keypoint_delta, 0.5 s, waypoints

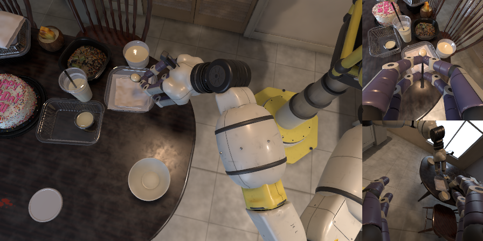R 276 580 746, -30 50 -81, -90 -43 7, 202, tips 29 -117 235, 29 116 235, -29 116 235, -29 -116 235. L -65 769 409, -62 72 32, 46 0 89, 0, tips 29 10 233, 29 -9 233, -29 -14 234, -29 14 234. Camera 946, 4 94 33, 100 -5 0

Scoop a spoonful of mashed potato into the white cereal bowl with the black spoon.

R500500500500500500500500499t500500500i500500500m500500500r500500500 L520488390501510482504510480t500475486i500537478m500542477r500459477
